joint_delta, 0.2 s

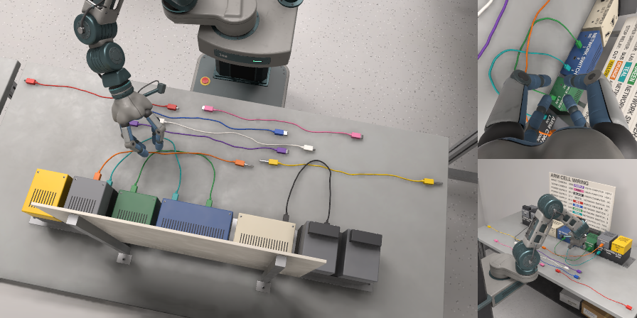R joints 83 -56 21 120 -41 12 -1, 538 -155 132, 56 43 -71, 83 -25 50, 39, tips 0 -29 157, 29 0 157, 0 29 157, -29 0 157. Torso joints 582. Base. Camera 927 152 1248, -33 -5 -94, -17 98 1

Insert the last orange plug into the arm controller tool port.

R481482520507472509449501t500500499i500500500m500500500r500500500 B500500500
